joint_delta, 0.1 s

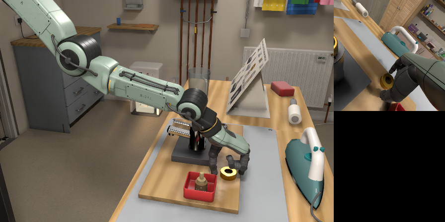R joints 20 35 43 17 -44 -29, 757 -177 38, -1 0 -100, 100 1 -1, 41, tips 19 14 149, 20 97 150, 8 53 89, -13 48 80. Torso joints 841. Base. Camera 521 -963 607, 6 91 -42, 100 -6 0

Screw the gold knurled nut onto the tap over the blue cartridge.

R500503488503510495495t500504500i500495500m500500499r500500500 B500500500
